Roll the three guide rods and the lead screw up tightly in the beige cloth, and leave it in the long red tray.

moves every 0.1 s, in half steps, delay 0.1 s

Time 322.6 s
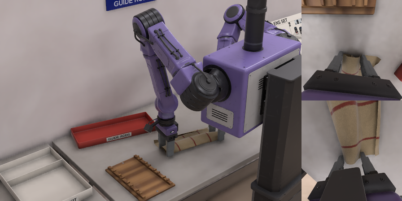C528 R561753650500600501455500589046e585643709 L508752623500600502454498589044e494616608

hold
R500500500500500500490 L500500500500500500493
R500500500500500500490
hold
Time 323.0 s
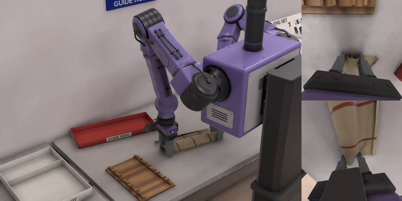C528 R561753650500600501455500589036e585643709 L508752624500600502454498589037e494616608

hold
R500500500500500500493 L501500498500500500491
hold
hold
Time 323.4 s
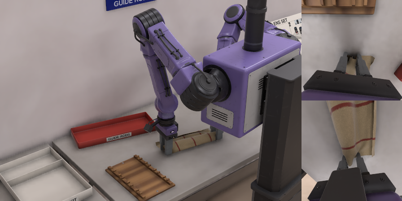C528 R561753650500600501455500589029e585643709 L508752623500600502454498589029e494616608

L500500500
R500500500500500500492 L500500500500500500492
hold
hold
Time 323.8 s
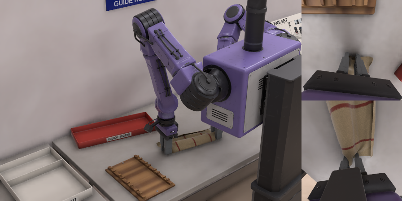C528 R561753650500600501455500589021e585643709 L508752623500600502454498589021e494616608

hold
R501498498500500500492 L500500500500500500492
hold
R501500498500500500494 L500500500500500500495
